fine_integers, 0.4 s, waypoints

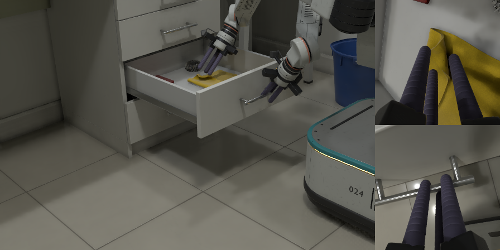R 415 164 41, 59 0 -81, 41 -87 29, 21. L 743 144 47, 15 62 -77, 56 -70 -45, 35. Camera -686 1483 789, 68 -58 -45, -67 -74 -4
41523,16400,4113,27480,7383,8954,2063,74277,14428,4675,-24104,-6805,-4386,3544

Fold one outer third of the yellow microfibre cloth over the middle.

41523,16291,4023,27463,7365,8933,0,73587,12367,6677,-25042,-7333,-4394,4229
